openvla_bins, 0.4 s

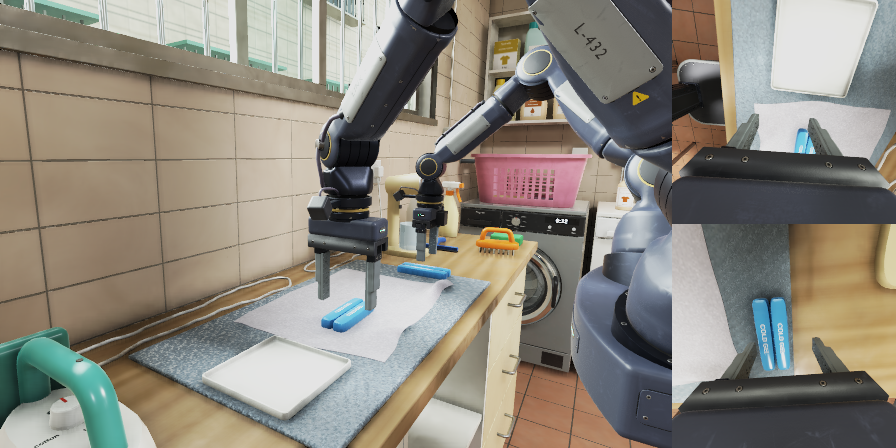R 238 75 1058, -1 98 17, 53 -14 84, 80. L 16 108 613, -1 99 17, -86 -10 51, 70. Base. Camera 305, 1 -99 -17

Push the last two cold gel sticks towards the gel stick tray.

120 122 113 128 125 127 172 128 128 128 128 128 128 163 128 128 128
